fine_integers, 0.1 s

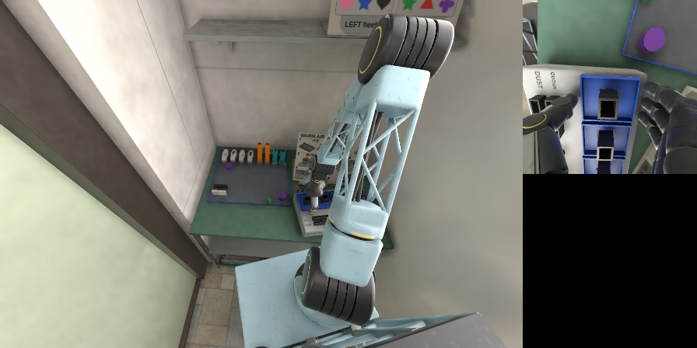R 478 -169 97, 2 5 -100, 100 -9 1, 111, tips 0 -69 176, 30 66 178, 0 66 178, -30 66 178. Base. Camera 15 186 952, 62 -14 -77, -22 -98 0
47799,-16879,9651,-22957,-21073,-708,11118,0,-6868,17591,3034,6563,17829,0,6580,17830,-3034,6577,17829,0,0,0

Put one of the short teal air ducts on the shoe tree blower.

47785,-16979,10039,-22958,-21073,-708,11216,0,-6901,17583,3034,6617,17823,0,6603,17819,-3034,6687,17819,-5,0,-1
